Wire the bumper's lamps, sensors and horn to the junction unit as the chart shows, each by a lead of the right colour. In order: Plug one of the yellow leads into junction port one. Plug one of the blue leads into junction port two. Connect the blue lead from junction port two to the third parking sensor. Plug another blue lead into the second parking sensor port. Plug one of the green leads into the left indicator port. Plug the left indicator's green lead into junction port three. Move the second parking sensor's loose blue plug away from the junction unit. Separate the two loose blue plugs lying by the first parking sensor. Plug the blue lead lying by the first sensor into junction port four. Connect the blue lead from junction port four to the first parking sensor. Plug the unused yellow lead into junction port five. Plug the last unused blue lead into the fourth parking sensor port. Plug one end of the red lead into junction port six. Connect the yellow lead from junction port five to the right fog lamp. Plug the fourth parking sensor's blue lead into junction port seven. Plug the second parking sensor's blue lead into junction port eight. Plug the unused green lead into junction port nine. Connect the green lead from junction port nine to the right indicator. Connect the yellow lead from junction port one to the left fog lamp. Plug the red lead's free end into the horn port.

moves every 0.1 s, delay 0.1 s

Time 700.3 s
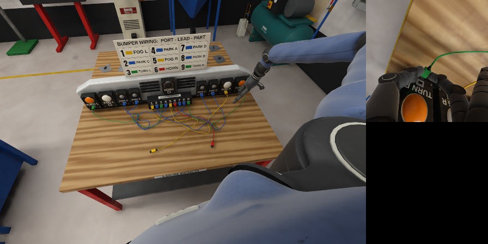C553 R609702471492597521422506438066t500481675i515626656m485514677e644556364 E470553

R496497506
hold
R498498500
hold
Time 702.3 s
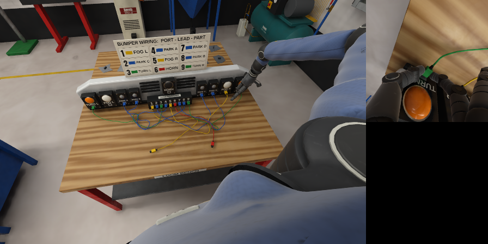C553 R607702477493598521421507439065t500484678i515626656m485518679e639557369 E470553

Rt500487500m500495497
Rt500492497m500497497
Rt500492497m500501497
Rt500492497m500504498
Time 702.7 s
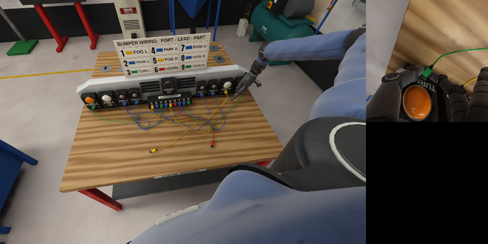C553 R607702477493598521421507439069t500479678i515626656m485516678e639557369 E470553

Rt500491497m500506499
Rt500487499m500502501
Rt500484502m500500502
Rt500484505m500498501
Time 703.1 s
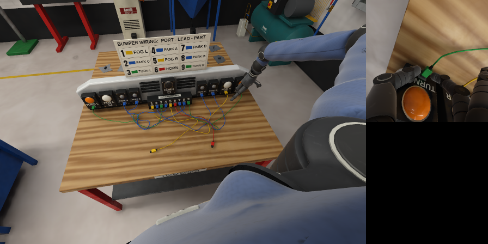C553 R607702477493597521421507439078t500473674i515626656m485521677e640557369 E470553

Rt500493504
Rt500502504
R499498502499499500500t500507504m500499500
Rt500508503
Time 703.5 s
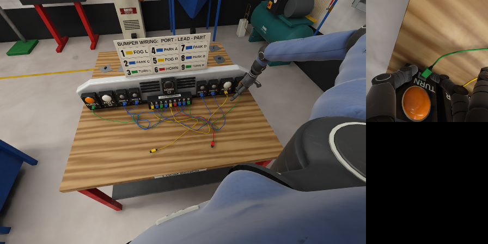C553 R607702477493597522420508440083t500467678i515626656m485519678e640557369 E470553

R498498501t500511500m500498500
R499497499t500509496m500499500
R499493493t500500496
R500492488500498499500t500492497m500499500
